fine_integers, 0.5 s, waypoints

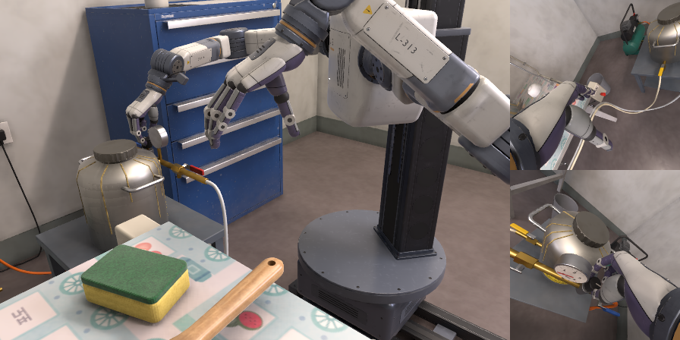R 653 -91 224, 0 0 -100, 83 56 0, 6, tips 2 32 124, 26 61 124, 6 45 70, -10 42 62, -21 41 56. L 413 474 418, 0 0 -100, -100 0 0, 96, tips 15 12 123, 21 -106 124, 4 -106 125, -13 -107 122, -28 -104 102. Base. Camera 482 1045 621, -11 -90 -42, -99 13 -4
65322,-9118,22357,-14744,-27732,61,596,241,3197,12417,2566,6097,12392,643,4488,6982,-986,4181,6172,-2109,4051,5561,41273,47425,41848,-22205,22219,6,9600,1501,1196,12309,2111,-10565,12424,400,-10618,12530,-1256,-10692,12153,-2816,-10436,10223,0,0,0

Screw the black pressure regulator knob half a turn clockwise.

65351,-9064,22379,-14768,-27728,48,39,1932,3846,12133,1591,5762,12203,644,4488,6993,-988,4178,6172,-2083,4054,5573,41273,47444,41839,-22206,22221,3,9600,1501,1195,12310,2112,-10563,12425,400,-10616,12531,-1257,-10692,12153,-2817,-10435,10224,-12,10,1
